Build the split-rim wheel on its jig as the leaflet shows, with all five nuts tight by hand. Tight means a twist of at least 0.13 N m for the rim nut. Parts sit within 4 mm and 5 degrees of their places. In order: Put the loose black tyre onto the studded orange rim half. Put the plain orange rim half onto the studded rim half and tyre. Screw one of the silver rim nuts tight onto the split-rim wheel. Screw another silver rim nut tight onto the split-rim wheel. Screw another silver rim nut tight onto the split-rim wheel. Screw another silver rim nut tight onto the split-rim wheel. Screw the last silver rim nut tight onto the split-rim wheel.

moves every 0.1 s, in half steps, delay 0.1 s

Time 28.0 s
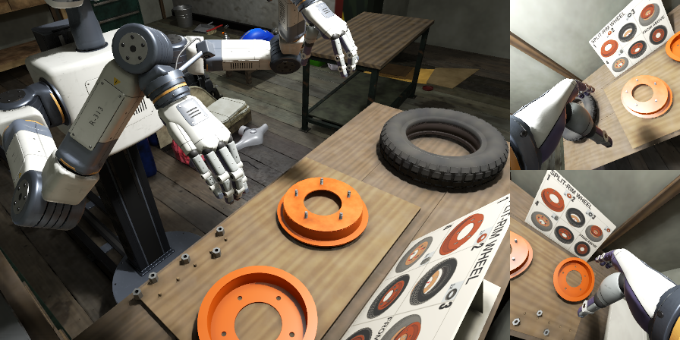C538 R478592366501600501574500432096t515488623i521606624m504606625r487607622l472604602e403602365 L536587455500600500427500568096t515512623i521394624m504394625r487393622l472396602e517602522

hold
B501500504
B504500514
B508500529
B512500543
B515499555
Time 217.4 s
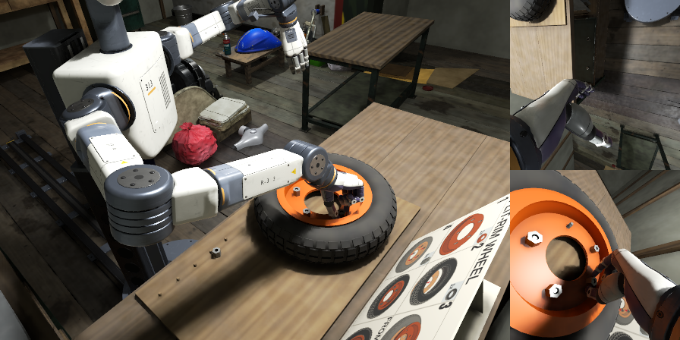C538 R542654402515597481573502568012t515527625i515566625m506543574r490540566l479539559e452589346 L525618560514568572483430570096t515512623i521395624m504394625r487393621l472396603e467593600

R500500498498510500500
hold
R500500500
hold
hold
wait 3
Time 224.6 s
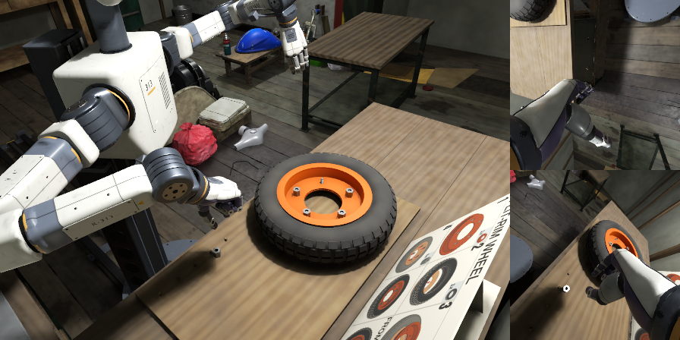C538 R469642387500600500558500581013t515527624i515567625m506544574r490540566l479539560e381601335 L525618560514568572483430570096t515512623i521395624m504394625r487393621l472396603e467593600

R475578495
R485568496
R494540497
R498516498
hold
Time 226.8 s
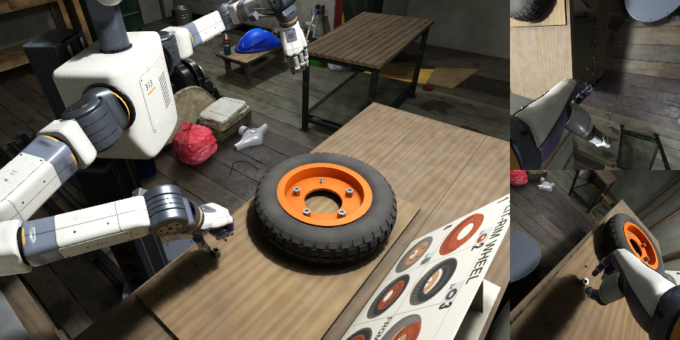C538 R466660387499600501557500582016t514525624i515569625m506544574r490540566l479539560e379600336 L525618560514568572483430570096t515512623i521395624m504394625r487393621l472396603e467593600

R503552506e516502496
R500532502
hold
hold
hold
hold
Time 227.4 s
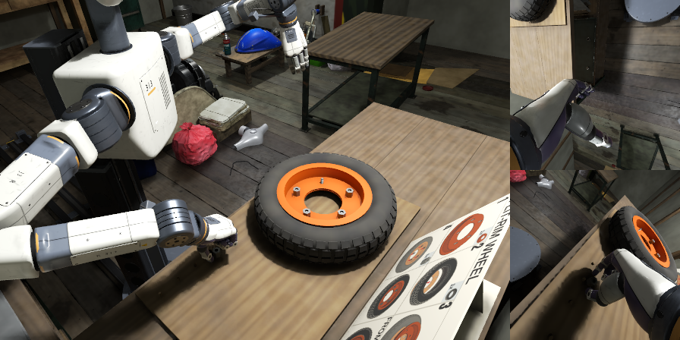C538 R466667388499600500558500582018t514524624i515569625m506544574r490540566l479539560e381600335 L525618560514568572483430570096t515512623i521395624m504394625r487393621l472396603e467593600

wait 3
Rt501503500i500498500
Rt501505500i500495500
hold
Rt500504500i500495500
Rt500504500i500495500
Ri500495500
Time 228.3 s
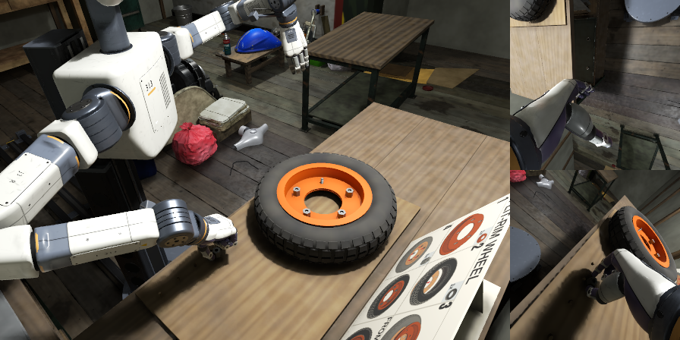C538 R466667388499600500558500582010t515529624i515565625m506544574r490540566l479539560e381600335 L525618560514568572483430570096t515512623i521395624m504394625r487393621l472396603e467593600

Rt500503500i501495500
Rt500501500i500499500
Rt500504499i501495498
Rt500510497i501490496m500500497r500500497l500500498
Rt501514496i502486495
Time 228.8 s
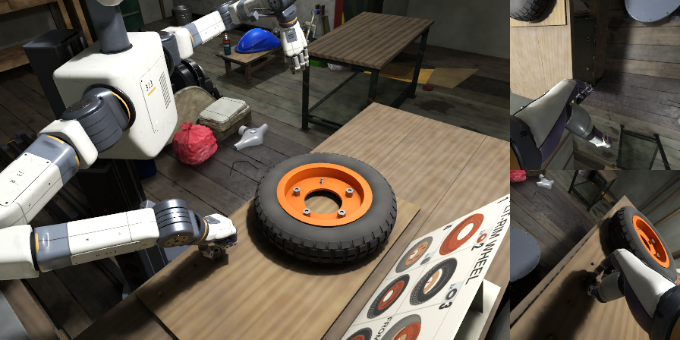C538 R466667388499600500558500582005t515531624i516560625m506544574r490540566l479539560e381600335 L525618560514568572483430570096t515512623i521395624m504394625r487393621l472396603e467593600

Rm500500497r500500497l501500497
Rt502514496m500500497r500500497
Rm500500497l501501497
Rm500500497r500500497
R502478502
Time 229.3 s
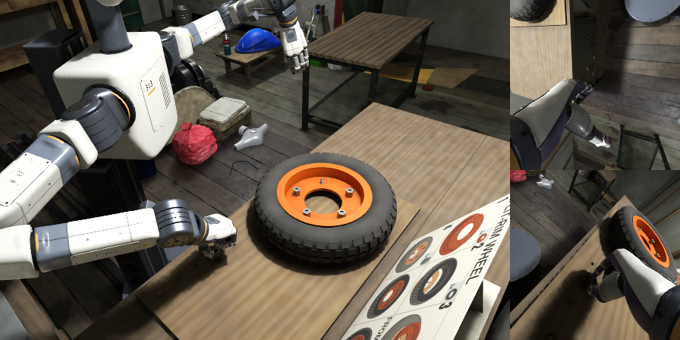C538 R466667388499600500558500582004t515532624i516559625m506544569r491540561l479540555e381600335 L525618560514568572483430570096t515512623i521395624m504394625r487393621l472396603e467593600

R504446504m500500497r499500497l500500498
R509412505
R511390507
R524390517500510500500m500500497r500501499l500501498
R544400531500522500500
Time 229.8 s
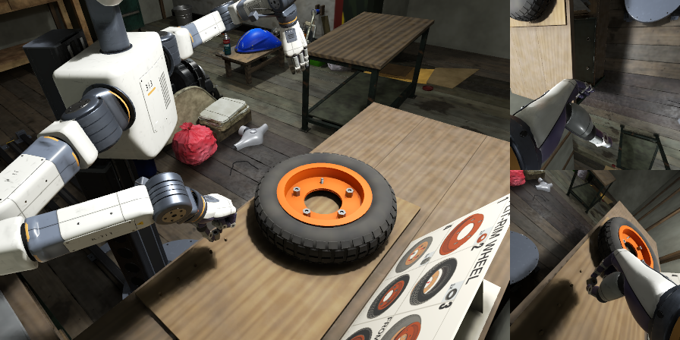C538 R468649389500600500558500581004t515532624i516559625m506544565r490540558l479540553e381601335 L525618560514568572483430570096t515512623i521395624m504394625r487393621l472396603e467593600

R570432548500538502500
R592466562500550502500m500501499r500501499l500501499
R602492569500560500500
R605500571500562498500e649446501
R604500569500562498500r499502499e661446518
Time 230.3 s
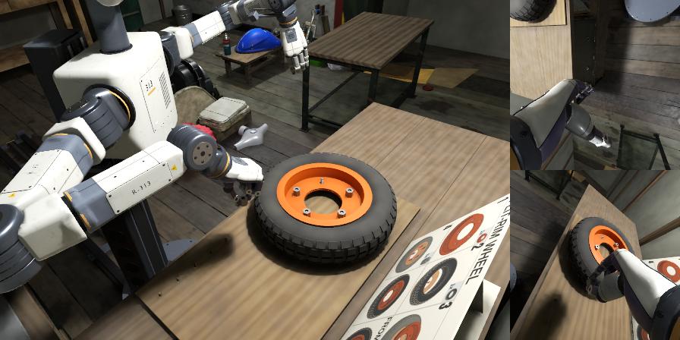C538 R487637402499600500584501554005t515532624i516559625m506545563r490542556l478542551e403593332 L525618560514568572483430570096t515512623i521395624m504394625r487393621l472396603e467593600

R604500569500562498500e667448537
R603502571502562498500e668456557
R605502571500564498500
R605502571500564498500
R603502573500562498500
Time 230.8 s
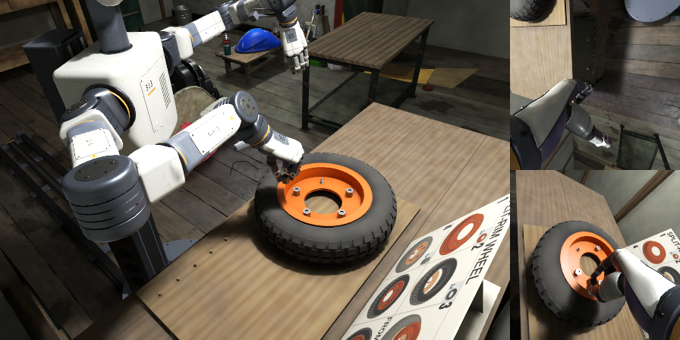C538 R515637420500600501600500500005t515532624i516559625m506545563r489543556l478542551e451580347 L525618560514568572483430570096t515512623i521395624m504394625r487393621l472396603e467593600

R596514570500558498500e627486610
R587530561498550500500e605498605
R567548543498534500500
R543558527500518500500
R519546510
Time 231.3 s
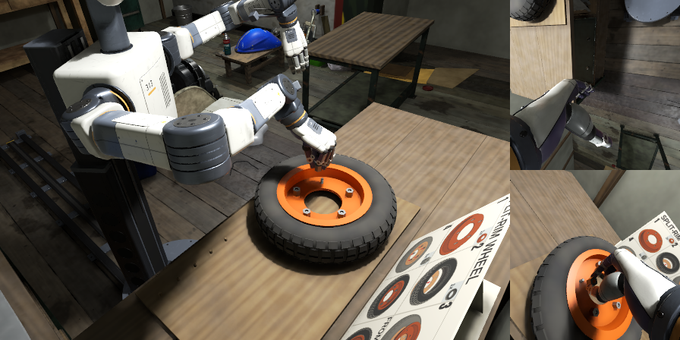C538 R534645434500600501594501465005t515532624i516559625m506545563r489543556l478542551e474581368 L525618560514568572483430570096t515512623i521395624m504394625r487393621l472396603e467593600

R506524501500502498500
hold
hold
hold
hold
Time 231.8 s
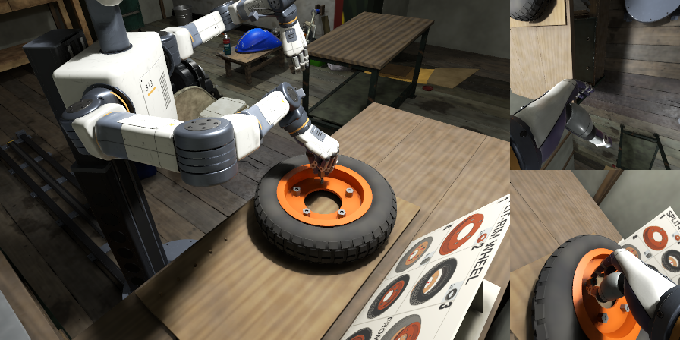C538 R535648434501600501593500464005t515532624i516559625m506545563r489543556l478542551e475583369 L525618560514568572483430570096t515512623i521395624m504394625r487393621l472396603e467593600

hold
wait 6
R500504500
R502508500
R502510498t503514495i502488496
R502510496
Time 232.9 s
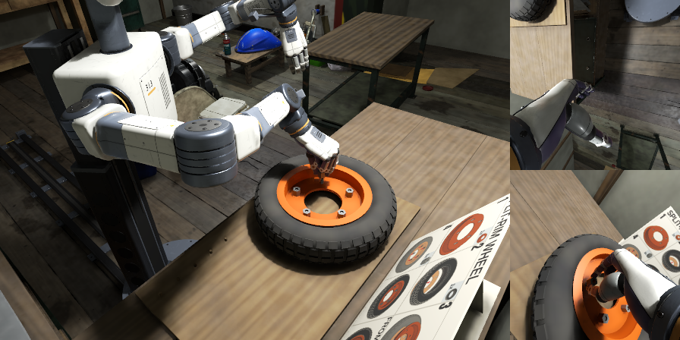C538 R535649434501600501593500464005t515532624i516559625m506545563r489543556l478542551e475583369 L525618560514568572483430570096t515512623i521395624m504394625r487393621l472396603e467593600

R502508496
R500508498
R500508500t501512496
R500512500t500512496i502488496
R500512500i502487496
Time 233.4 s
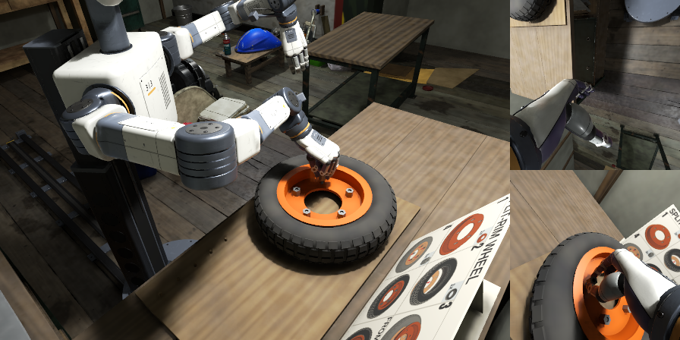C538 R536651433501600501593500464003t517534623i516560625m506545563r489543555l478542551e475585369 L525618560514568572483430570096t515512623i521395624m504394625r487393621l472396603e467593600

R500510500
hold
hold
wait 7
R500502500510488497500t501511497i502488496
R500502498520474496500t500505499i501495499e467510453
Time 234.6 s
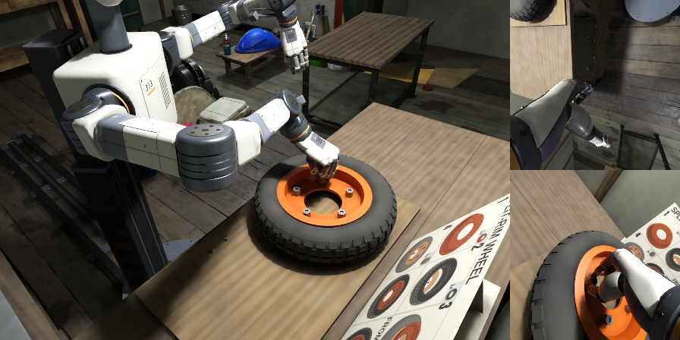C538 R536652433501600501593500464004t516533624i516560626m506545563r489543555l478542551e474586368 L525618560514568572483430570096t515512623i521395624m504394625r487393621l472396603e467593600

R498502496525466493500t501499500i500501500
R498502496525464493500t501497500i500503500
R498504496525466493500t500497500
R499502494523468493500
R500500480515480494500t500501500
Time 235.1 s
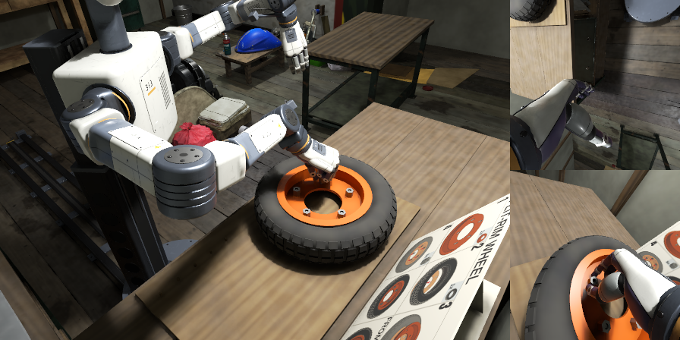C538 R535653433503598522600499492009t516530624i515563626m506545563r489543555l478542551e464591355 L525618560514568572483430570096t515512623i521395624m504394625r487393621l472396603e467593600

R500500468508492497500t500501500e471502475
R511500473i500501500m500500501r500499501l500500501e487492489
R521500492t499499500m500498504r500498504l500499504e507494507
R520500530m500497505l500499503
R507500558m500499504r501498506l501498505
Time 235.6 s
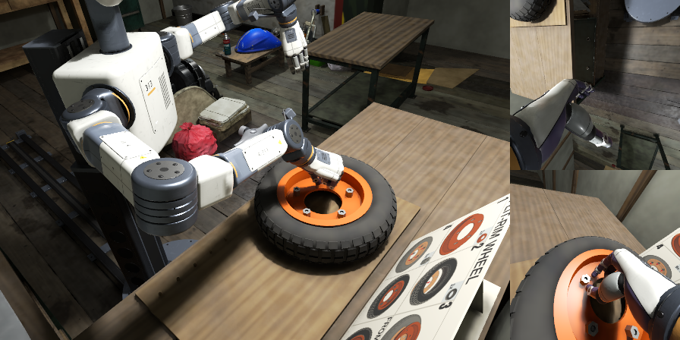C538 R537653429503596527600497498009t516530624i516564626m507545564r489542557l478541552e461590352 L525618560514568572483430570096t515512623i521395624m504394625r487393621l472396603e467593600

R480500553m500500503
R461498527t506506500r500499504
R465500476m500500502l500500502
R486500443t500501500m500500505r500500502e458494463
R518500446m500500502r500500502l500500502
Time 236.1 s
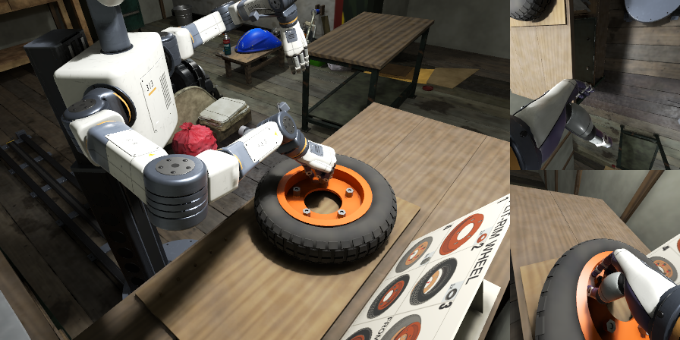C538 R532652435503596527600497498011t515530624i516568627m507543570r490540564l479539558e460591352 L525618560514568572483430570096t515512623i521395624m504394625r487393621l472396603e467593600

R537502472t500499500i499493498m500500502
R535500524m500500502
R515500561
R482500554i500501500
R461500525t507506500e498498498
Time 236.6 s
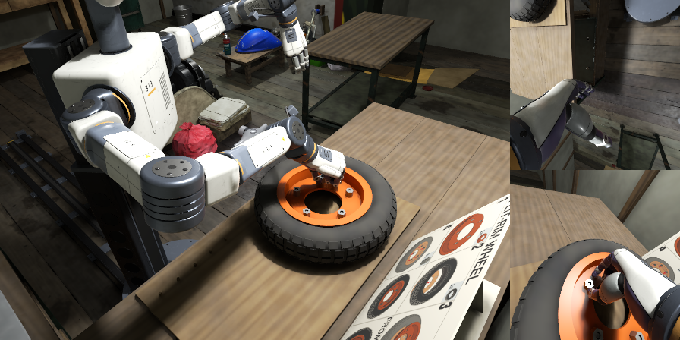C538 R537653435503596527600498498014t511524625i515564625m507543574r490540566l478539559e465591356 L525618560514568572483430570096t515512623i521395624m504394625r487393621l472396603e467593600

R465502472e469496471
R483500442t500501500e460494466
R518502448
R539502475i499492499
R537500526i500496500
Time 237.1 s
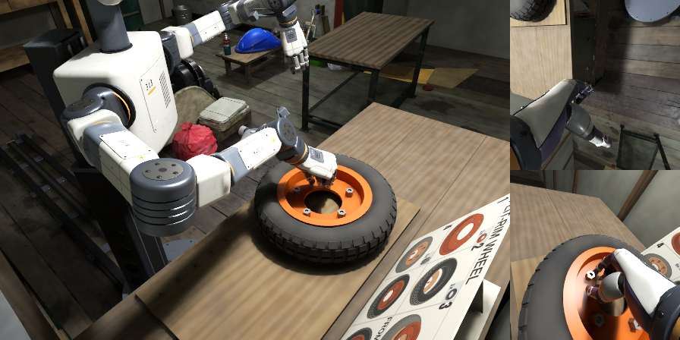C538 R534653430503596527600497498011t515529625i515568626m507543574r490540566l478539559e459591351 L525618560514568572483430570096t515512623i521395624m504394625r487393621l472396603e467593600

R515500559i500499500
R482500552
R461500525t508506500e498498498
R465500474e471494475
R486498443t501501500
